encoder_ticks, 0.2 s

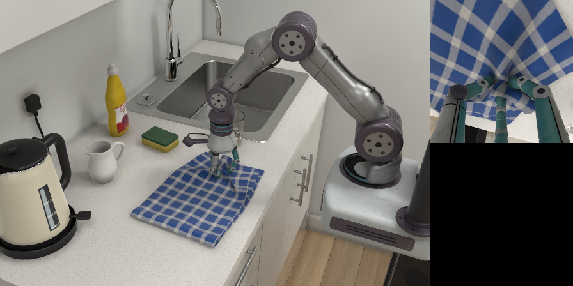R joints -7 40 105 36 99, 427 49 19, -1 0 -100, -4 -100 0, 22, tips 0 -19 123, 15 9 122, -15 9 123. Torso joints 663. Camera 38 1003 781, 33 -77 -55, -92 -40 1
1963,2498,3243,2454,3180,22,0,-19,123,15,9,122,-15,9,123,663

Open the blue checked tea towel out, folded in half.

1962,2493,3244,2458,3181,22,0,-18,123,14,9,122,-14,9,122,663
